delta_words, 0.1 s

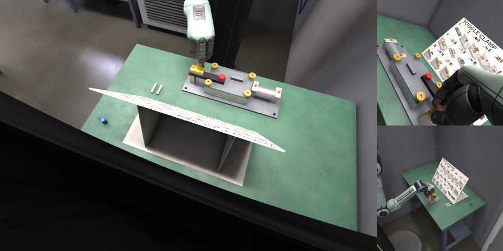R 44 477 485, 0 100 -2, 10 -2 -99, 8, tips 20 41 148, 30 67 149, 8 70 150, -13 51 67. Base. Camera 1405, -1 92 40, 100 1 0

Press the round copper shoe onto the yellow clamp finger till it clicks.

R down 1 tipaway 0 close 8t503521493i498491496m500489496r500499501 B500500500
